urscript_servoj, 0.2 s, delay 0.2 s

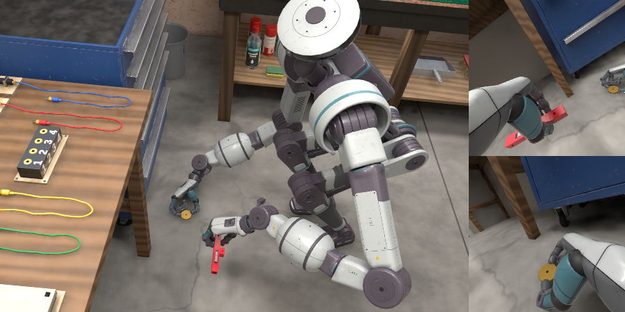R joints 40 13 -5 73 84 -42 -31, 629 -128 13, -5 76 -65, 100 7 0, 24, tips 24 28 133, 25 89 135, 9 56 78. L joints 37 57 -37 133 -2 -51 55, 556 198 276, 16 -5 -99, -95 25 -17, 16, tips 21 -39 153, 30 -75 154, 5 -76 153. Torso joints 29. Base. Camera 801 1134 1734, -20 -67 -72, -97 21 7
servoj([0.6963, 0.2295, -0.0905, 1.2798, 1.4631, -0.7414, -0.5429]) # right
rq_move(203) # right
set_thumb([0.024, 0.028, 0.133]) # right
set_index([0.025, 0.089, 0.135]) # right
set_middle([0.009, 0.056, 0.078]) # right
servoj([0.6475, 1.0006, -0.6374, 2.3241, -0.0415, -0.8869, 0.9560]) # left
rq_move(221) # left
set_thumb([0.021, -0.039, 0.153]) # left
set_index([0.030, -0.075, 0.154]) # left
set_middle([0.005, -0.076, 0.153]) # left
set_torso([0.029])
set_base([0.000, 0.000, 0.0000])

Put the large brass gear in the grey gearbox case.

servoj([0.6778, 0.2484, -0.1245, 1.3483, 1.3277, -0.6796, -0.4450]) # right
rq_move(236) # right
set_thumb([0.025, 0.038, 0.130]) # right
set_index([0.026, 0.079, 0.132]) # right
servoj([0.6475, 1.0009, -0.6373, 2.3257, -0.0423, -0.8889, 0.9557]) # left
rq_move(252) # left
set_thumb([0.022, -0.066, 0.144]) # left
set_index([0.029, -0.059, 0.148]) # left
set_middle([0.006, -0.065, 0.149]) # left
